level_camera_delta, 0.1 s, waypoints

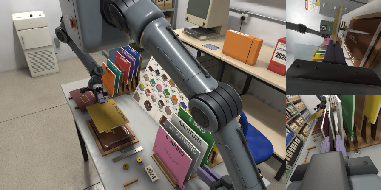R 213 639 458, -50 14 85, 86 21 47, 17. L -215 663 893, 35 0 -93, 0 100 0, 5. Base. Camera 773, 0 57 82, 100 0 0

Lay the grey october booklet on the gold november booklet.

R500500500 L501498501500500500496 B500500500
